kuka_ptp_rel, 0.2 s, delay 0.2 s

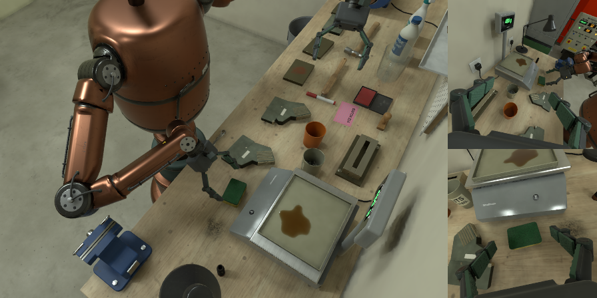R joints 28 61 -36 137 -145 81 57, 460 -196 978, 61 10 -79, 16 -99 0, 128. L joints 59 73 -41 82 -47 71 -58, 608 220 1285, 19 -81 -56, -97 -24 2, 130. Torso joints 495. Camera 777 -617 1979, -34 44 -83, 83 56 -4

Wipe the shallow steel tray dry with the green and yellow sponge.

R: PTP_REL {A1 -0.73, A2 -0.64, A3 -0.71, A4 -1.36, A5 -1.24, A6 -1.27, A7 -0.38}
R: GRIP(103.5)
L: PTP_REL {A1 2.85, A2 -2.49, A3 -4.50, A4 3.43, A5 -8.08, A6 -6.77, A7 10.60}
L: GRIP(77.6)
